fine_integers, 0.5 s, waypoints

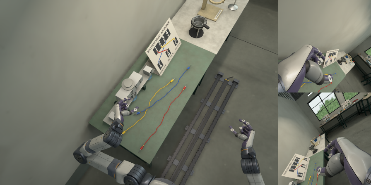R 597 -86 464, 42 86 -29, 91 -42 8, 35, tips 15 12 124, 15 81 125, 6 44 74, -10 40 66, -21 39 60. L 363 434 568, 89 -30 -33, -31 -95 2, 35, tips 15 -12 124, 15 -81 125, 6 -44 74, -10 -40 66, -21 -39 60. Base. Camera 77 115 1549, 33 30 -90, 56 -83 -7
59738,-8571,46390,-17684,-12047,-13757,3471,1513,1247,12430,1496,8061,12514,596,4376,7441,-999,3984,6618,-2105,3925,6000,36339,43373,56769,23831,-3582,16825,3540,1523,-1180,12433,1478,-8062,12522,612,-4379,7447,-1008,-3968,6625,-2149,-3890,5976,0,0,0

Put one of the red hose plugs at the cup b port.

59735,-8569,46381,-17690,-12046,-13759,1905,1503,2356,12438,1511,6850,12526,581,4317,7517,-1004,3989,6599,-2160,3940,6056,36340,43370,56768,23834,-3583,16828,1454,1512,-2502,12339,1595,-6397,12434,616,-4364,7330,-1008,-4068,6525,-2061,-3887,5918,458,9,517
